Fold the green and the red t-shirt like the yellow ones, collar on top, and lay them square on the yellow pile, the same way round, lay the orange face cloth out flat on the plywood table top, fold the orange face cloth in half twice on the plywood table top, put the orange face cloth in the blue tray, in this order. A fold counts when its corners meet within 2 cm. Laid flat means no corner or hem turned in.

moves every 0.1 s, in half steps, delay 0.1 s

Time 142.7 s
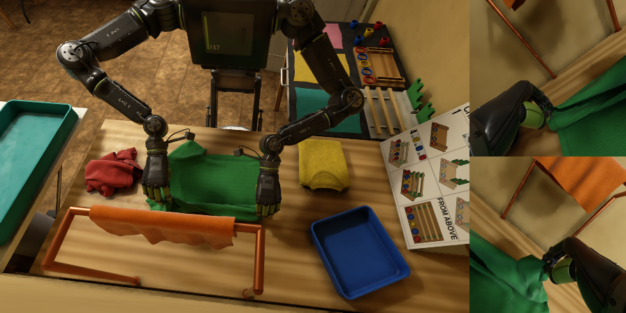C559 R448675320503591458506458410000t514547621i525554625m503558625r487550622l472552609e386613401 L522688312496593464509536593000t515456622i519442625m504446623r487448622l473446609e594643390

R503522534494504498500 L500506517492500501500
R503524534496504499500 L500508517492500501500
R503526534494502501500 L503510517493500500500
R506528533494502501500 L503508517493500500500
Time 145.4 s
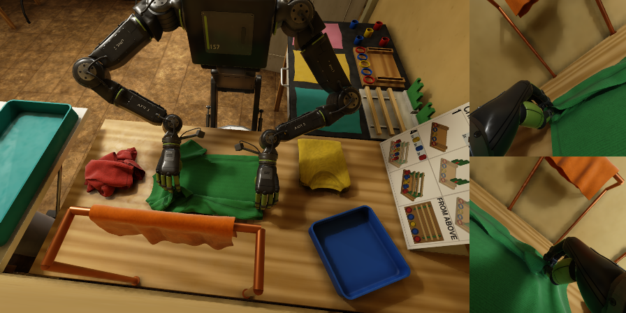C559 R450692334500587450501450413001t514542622i523557624m504560625r487557622l472560609e386628406 L523694320495588453508547588003t516459622i521442625m504441624r488442621l473441609e596649397

Rt501482503i498511501m500506501r500508500l500508500 Lt499515502i500492501r500492500l500493500
Rt500493501i499504500r500505500 Lt500506500i500497500m500498500l500494500
Rt500499500 Lt500501500r500497500
Ri500499500r500502500
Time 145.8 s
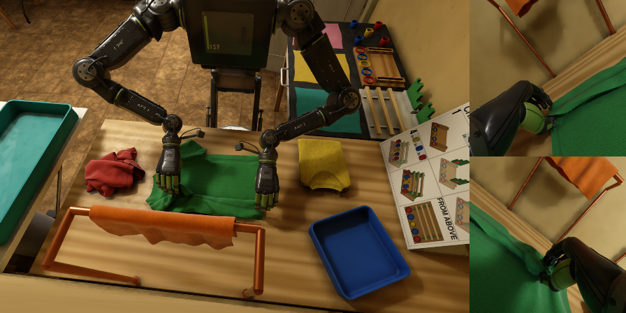C559 R450692334500587450501450413024t515527625i521566625m504566626r487565622l472568609e386628405 L523694320495588453508547588023t515472624i521435625m504434625r488434621l473432609e596649397

Rm500499500
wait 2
R499500504507500500500 L500498503507500497500
R500500507514500500500 L503498507514500498500
R502498514523500499500 L501496516524500497500
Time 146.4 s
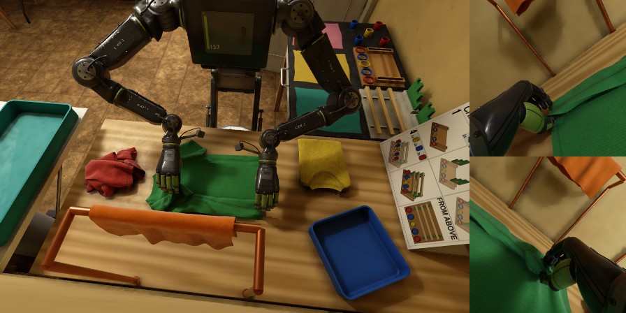C559 R450693335500589455501455411023t515528625i521566625m504565626r487566621l472568609e386627405 L523694321496591458509542590022t515472624i521435625m504434625r488434621l473432609e596648396

R503498524530498499500e497464490 L503494524530500497500e505472479
R503494534534496500500 L504492532531500498500
R503488541533496502500 L506488539530500497500
R502478548530492502500 L508476547527502497500
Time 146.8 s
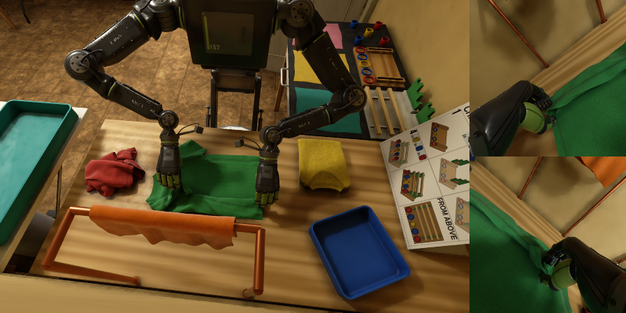C559 R450692343501597477502477403023t515528625i521566625m504565626r487566621l472568609e384619404 L524693328498598479509521597022t515472624i521435625m504434625r488434621l473432609e598643393

R499468553526488501500t500499500i500501500m500502500r500502500l500502500 L509466553524506497500t500501500i500499500m500499500r500498500l500498500
R496460554520482502500 L512462553520512497500
R494458553518476503500t500498500i500502500m500503500r500503500l500503500e475448524 L513458551517520497500t500503500i500497500m500497500r500497500l500497500
R494460553513472502500 L513460551514526498500i500498500m500498500
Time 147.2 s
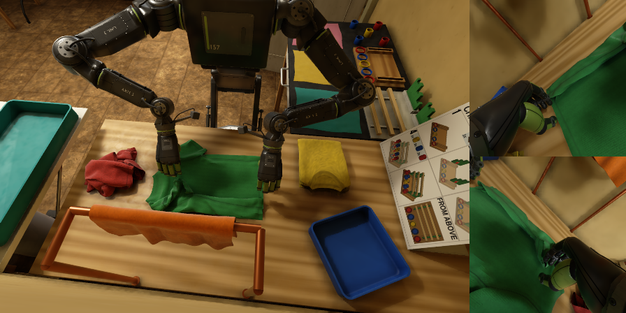C559 R450685355501600494516494401025t515527625i521567625m504567626r487568622l472570609e379609409 L526686340499600495519505598024t515473624i521433625m504433625r488432621l473430609e604636394

R494462553510470503500r500501500 L512462553511528498500l500499500
R495468558509468501500 L510472559507528497500
R496472564504468501500 L507482562503526500500
R496480568500468500500 L504492567502524501500
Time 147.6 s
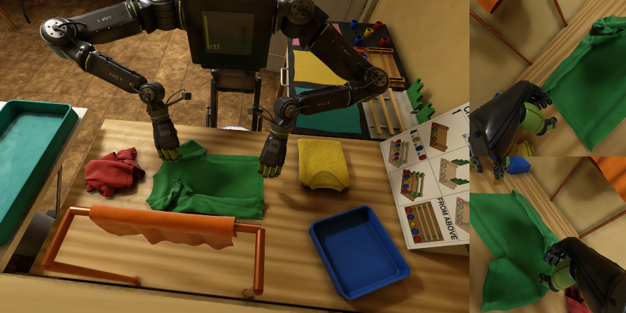C559 R449678367500600500538500408027t515526624i521568625m504568626r487569622l472571609e373603418 L529680352500600500538500592028t515475624i521432625m504432625r488431622l472429609e611630400

R495484565500468500500 L504494567500522500500
R496490554500474500500 L505496555500518500500e521482522
R498496538500480500500 L504498540502512501500
R500500520 L503498520
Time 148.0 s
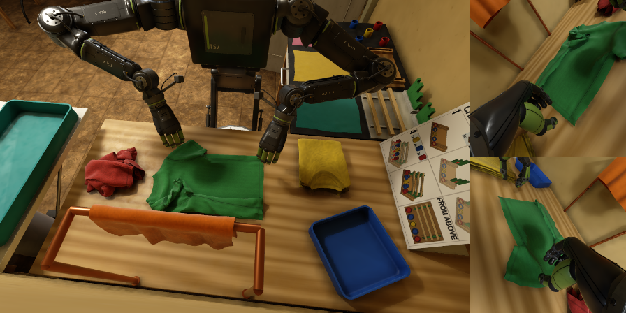C559 R448676379500600499556499417027t515526624i521568625m504568626r487569622l472571609e368602429 L529679364500600500550500586028t515475624i521432625m504432625r488431622l472429609e616627405

R501498506 L501498506
hold
hold
R499498492500506500500
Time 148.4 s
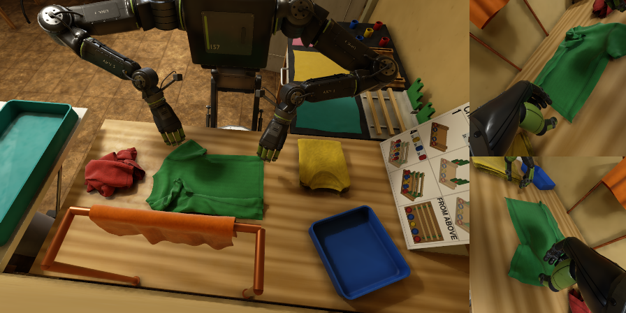C559 R448676379501600500557499418027t515526624i521568625m504568626r487569622l472571609e368602429 L529679364500600500551500586028t515475624i521432625m504432625r488431622l472429609e617627405

R498500479500514500500
R498502464500522500500
R499502453500528500500m500499500r500499500l500499500
R501504447500530500500
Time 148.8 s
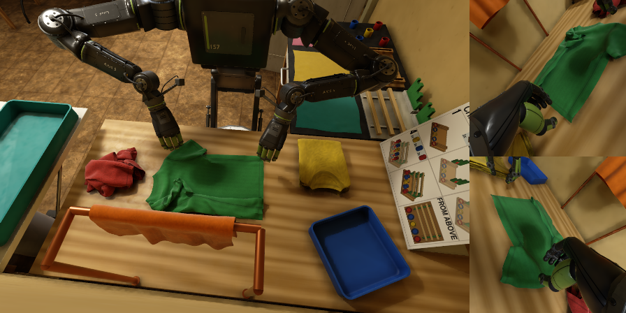C559 R448677372501600500544500410027t515526624i521568625m504568626r487569622l472571609e370603423 L529679365500600500551500586028t515475624i521432625m504432625r488431622l472429609e617627405

R502508445500532500500
R502510445500532500500
R501514447500530500500
R500516446499530502500
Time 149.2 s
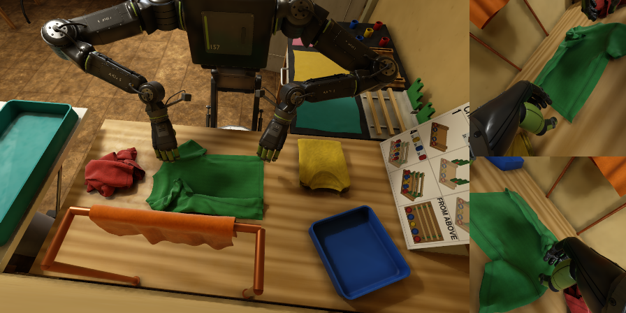C559 R448679359501600501521501402027t515526624i521568625m504567626r487568621l472570609e376605413 L529679364500600500551500586028t515475624i521432625m504432625r488431622l472429609e617627405

R498520444499532502500
R497524442500530500500
R497532442500528500500
R500544456497524500500e533522464
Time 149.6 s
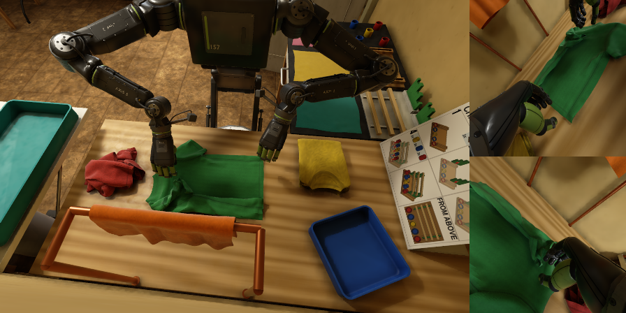C559 R447685346501600501499501400027t515526624i521568625m504567626r487568621l472570609e383610404 L530679364500600500551500586028t515475624i521432625m504432625r488431622l472429609e617627405

R501554471497516500500
R499548487
R498536499500502500500
R499516502
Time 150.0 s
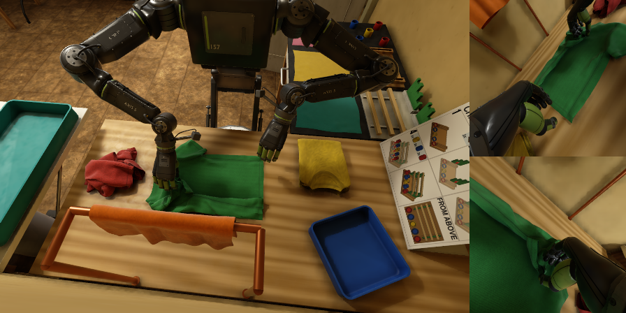C559 R447696342500600501491501400027t515526624i521568625m504567626r487568621l472570609e387615400 L530679364500600500551500586028t515475624i521432625m504432625r488431622l472429609e617626405

R499504502
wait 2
Rt500502500m500498500r500499500l501498500
Rt500504499i500499500m500498499r500494500l501494500
Rt501511497i500495499m500497499
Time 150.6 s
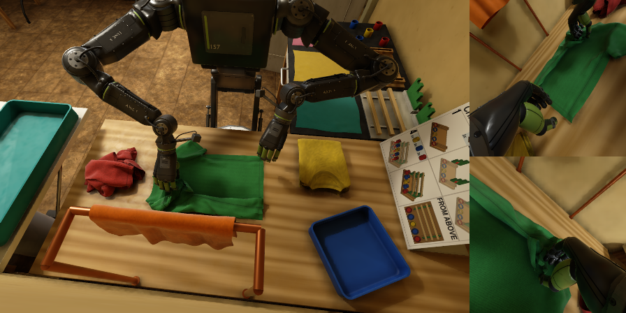C559 R447697342500600501491501400025t515527624i521568625m504566626r487567621l472569609e387616400 L530679364500600500551500586028t515475624i521432625m504432625r488431622l472429609e617626405

Rt501517495i500491498m500495498r500495500
Rm500496499
Rt502517494i500491497m500494498l500499500
Rt501513495i500492498m500495499r500498500l500498500
